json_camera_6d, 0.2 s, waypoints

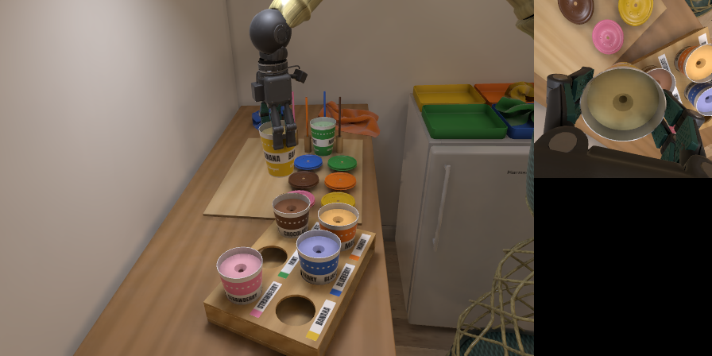R 26 -100 928, 8 86 50, 28 46 -84, 83. Camera 1438, -8 -87 -49
{"arm": {"position": [0.026, -0.100, 0.928], "rotation": [0.956, -0.208, 0.206, 0.282, 0.458, -0.843], "gripper": 0.083}}

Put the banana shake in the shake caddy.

{"arm": {"position": [0.027, -0.079, 0.889], "rotation": [0.958, -0.204, 0.200, 0.274, 0.459, -0.845], "gripper": 0.080}}
